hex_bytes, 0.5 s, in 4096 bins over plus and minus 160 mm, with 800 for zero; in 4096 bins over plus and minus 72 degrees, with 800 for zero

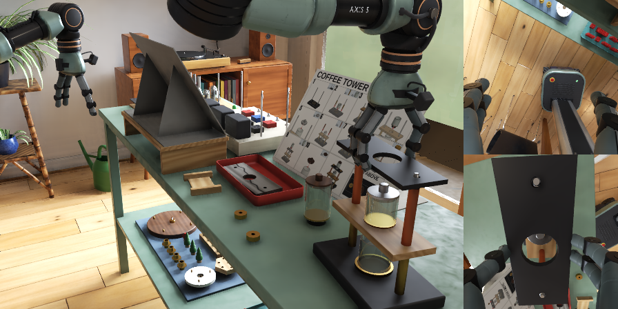R 258 284 736, -1 100 4, -96 0 -29, 74, tips 0 -47 146, 12 44 147, -12 44 147. L -426 332 1253, 0 100 0, 77 0 -64, 126, tips 0 75 145, 12 -74 147, -12 -74 147. Base. Camera 525, 0 36 93, 100 0 0

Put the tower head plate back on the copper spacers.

8037FD8587FB82C80188A800800800800800800800800800800800800800800800000800800800800800800800800800800800800
